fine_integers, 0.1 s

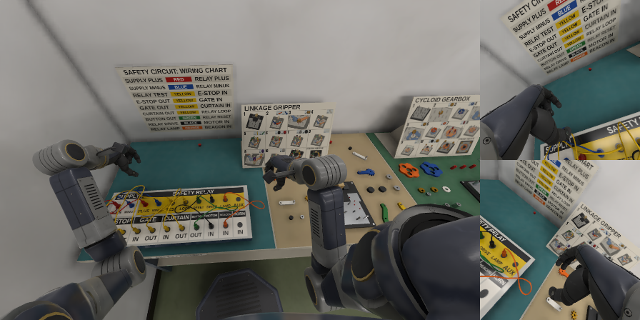R 393 -184 204, 1 11 -99, 100 3 1, 45, tips 15 17 124, 24 77 126, 6 77 125, -10 40 66, -22 39 59. L 540 280 203, 0 -17 -98, -100 0 0, 28, tips 15 -17 124, 15 -76 125, 6 -44 74, -10 -40 66, -21 -40 60. Base. Head -11 52. Camera 108 -14 708, 61 -12 -78, -19 -98 0
39301,-18353,20390,-21403,-22009,-1332,4474,1469,1691,12437,2382,7664,12559,640,7665,12531,-985,4017,6585,-2154,3919,5929,54032,28019,20311,21273,-21336,1895,2827,1502,-1674,12449,1513,-7633,12518,646,-4370,7415,-981,-4034,6577,-2106,-3953,5953,0,0,0,-1920,8989

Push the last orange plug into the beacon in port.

39858,-19913,20345,-21281,-21385,-1841,4481,1476,1694,12438,2378,7606,12557,634,7607,12524,-992,4082,6504,-2133,3906,5939,54004,28031,20307,21272,-21331,1896,2837,1510,-1664,12450,1508,-7636,12514,644,-4377,7414,-984,-4034,6573,-2169,-3930,5882,1,-19,-2,-1904,8981
